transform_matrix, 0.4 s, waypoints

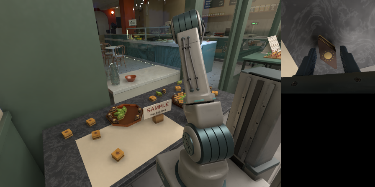R -170 -337 893, 0 0 -100, -100 -5 0, 44. Base. Camera 331 231 1415, -27 -86 -44, -94 33 -6
matrix: 0.046 -0.999 -0.004 -0.170 -0.999 -0.046 -0.003 -0.337 0.003 0.004 -1.000 0.893; gripper: 0.044
base: 0.000 0.000 0.000

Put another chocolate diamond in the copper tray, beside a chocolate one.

matrix: 0.046 -0.999 -0.003 -0.170 -0.999 -0.046 -0.004 -0.337 0.003 0.004 -1.000 0.892; gripper: 0.027
